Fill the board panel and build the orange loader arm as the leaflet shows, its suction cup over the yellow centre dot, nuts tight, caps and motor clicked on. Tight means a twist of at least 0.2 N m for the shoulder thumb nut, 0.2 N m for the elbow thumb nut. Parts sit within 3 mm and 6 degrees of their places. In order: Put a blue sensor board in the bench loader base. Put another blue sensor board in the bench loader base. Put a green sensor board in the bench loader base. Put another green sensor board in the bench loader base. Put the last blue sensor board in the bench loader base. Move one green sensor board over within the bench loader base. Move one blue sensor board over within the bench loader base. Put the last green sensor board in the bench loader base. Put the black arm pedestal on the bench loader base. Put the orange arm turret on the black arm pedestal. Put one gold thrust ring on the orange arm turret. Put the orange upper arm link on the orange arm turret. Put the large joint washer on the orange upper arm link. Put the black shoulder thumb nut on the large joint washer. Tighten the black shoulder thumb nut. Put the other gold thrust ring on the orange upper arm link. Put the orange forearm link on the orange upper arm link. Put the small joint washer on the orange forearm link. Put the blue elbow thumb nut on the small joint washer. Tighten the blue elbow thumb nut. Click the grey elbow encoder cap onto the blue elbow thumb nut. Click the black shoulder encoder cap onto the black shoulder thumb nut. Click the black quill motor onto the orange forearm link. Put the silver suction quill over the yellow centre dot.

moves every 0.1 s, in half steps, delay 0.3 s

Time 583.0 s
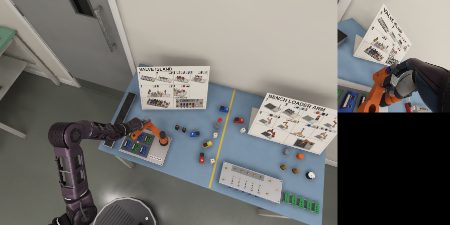C566 R455770350526596504565479573021t513522604i520554605m505556606r491536547l481535542e409673306

R499510496
R501510498
R499498498
hold
Rm500487494
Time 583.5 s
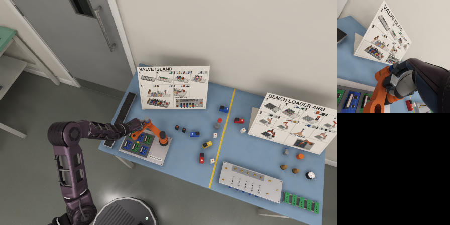C566 R454772350526596504567479571021t513522604i520554605m505556606r491536547l481535542e406676308

hold
hold
hold
R499488498
R499480498
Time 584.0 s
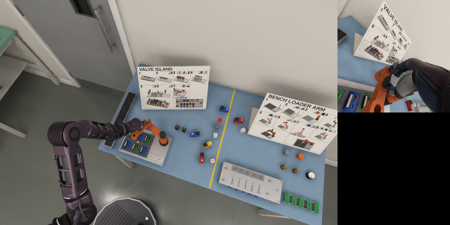C566 R454772350526596503567479571021t513522604i520554605m506556605r491536547l481535542e406676308

R499482496
hold
hold
R500500500
hold
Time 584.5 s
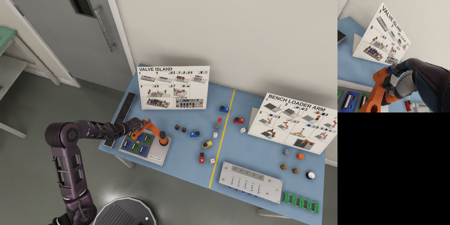C566 R454770350526596503567479571021t513521604i520554605m506556605r491536547l481535542e405674307

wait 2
R499500498
R502504499502498499500
R502508499
R501510498
R499512498
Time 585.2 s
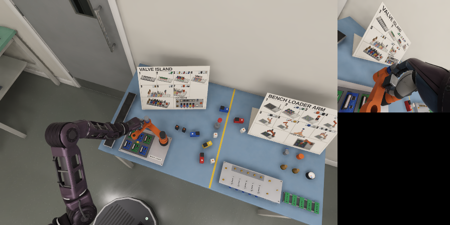C566 R454770350526596503567479571021t513521604i520554605m506556605r491536547l481535542e405674307

R499512498
R499510498
hold
hold
hold
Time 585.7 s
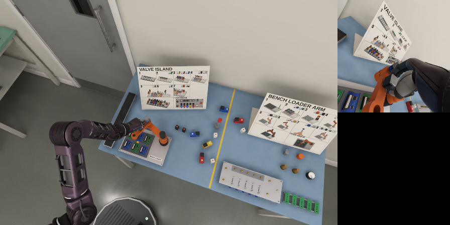C566 R455773350526596504566479572021t513521604i520554605m506556605r491536547l481535542e408676309

R499500498
hold
R498504499
R498508499
R499512498
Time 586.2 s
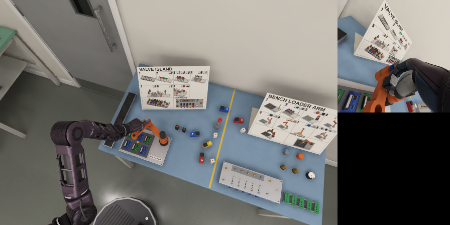C566 R455774350526596504566479572021t513521604i520554605m506555605r491536547l481535542e408677309

R499512498
R499516498
R499516498
R500500500
hold
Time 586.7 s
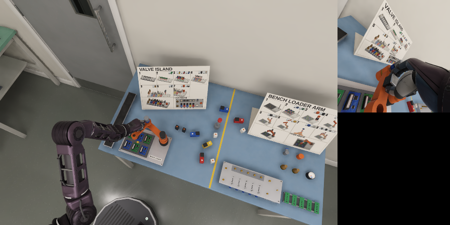C566 R455775350527596505566478572021t513522604i520554605m506556605r491536547l481535542e409678310

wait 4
Rt503519494i498489496m499489496
R499500498t501507499i499496499m500496499
Rt500499500i500501500m500501500
Rt500497500i500503500m500503500
Rt500496500i500505500m500505500
hold
Rm500502500
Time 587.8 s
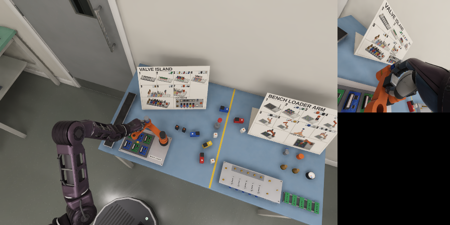C566 R455775350526596504566479572024t513520604i520556605m506558606r491536547l481535542e409677309

Rr500500501l500499503
Rr501497503
Rr500498505l501498503
R498496499m500499500r500499503l501499504
R498480499r500500502l500500503
R499458496r500500502
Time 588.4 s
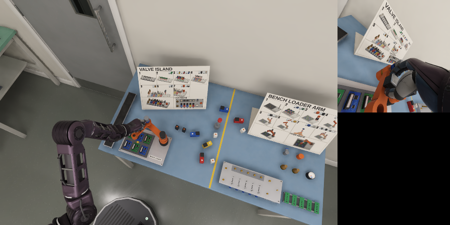C566 R455775350526596504566479572031t513517604i520560605m506562606r492534549l481534545e409677310

R496434493l500500501
R492418488r500500502l501500501
R486414481r500500502
R484416476l500500501
R484428476r500500502
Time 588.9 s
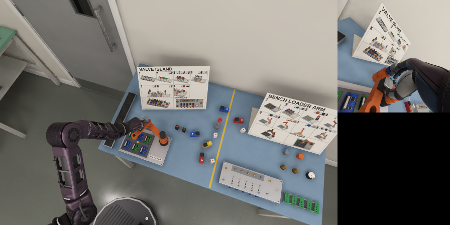C566 R454765350526596504566479572031t513517604i520561605m506561606r492534553l482533548e404669303

R485442479r500500501
R489460485
R493474490l501499501
R496486493
hold
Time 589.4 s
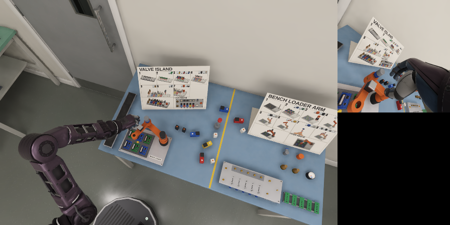C566 R451747345526596505566479572031t513517604i520561605m506561606r492534555l482533550e392661290

hold
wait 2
R499498498
R499490498e501494502
R499478498e501480502
R499462498e499466502
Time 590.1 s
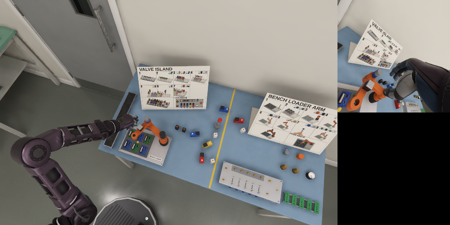C566 R450745344526596504566479572031t513517604i520561605m506561606r492534555l482532550e391661289

R499450498e496458499
R498444499e495456497
R497452497e498458501
R499454498e501458502
R499456498e503458503
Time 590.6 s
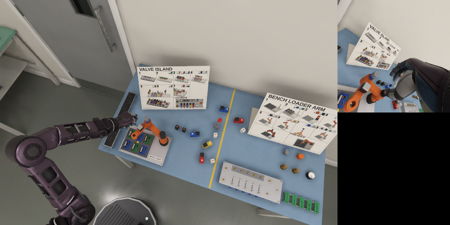C566 R450736344526596504566479572031t513517604i520561605m506561606r492534555l482532550e389652288

R499456498e502458501
R499460498e503458503
R499460498e503460503
R499458498e501460504
R498464499e506458506
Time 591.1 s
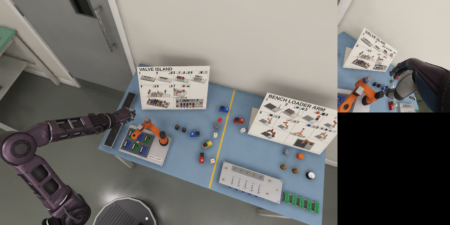C566 R450726344526596504566479572031t513517604i520561605m506561606r492534555l482532550e389644288

R497478497e511468509
R499492496
hold
hold
hold
